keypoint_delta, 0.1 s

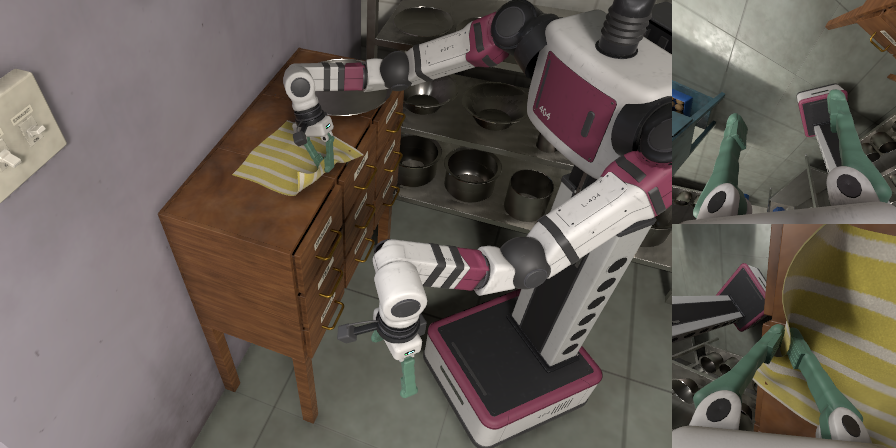R -51 899 1009, 25 93 -27, -82 35 45, 1. L 76 882 474, 0 100 0, -38 0 92, 100. Camera 1818, -2 74 67, 100 3 0

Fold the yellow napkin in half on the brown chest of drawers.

R500502499497501503504498498 L500501500
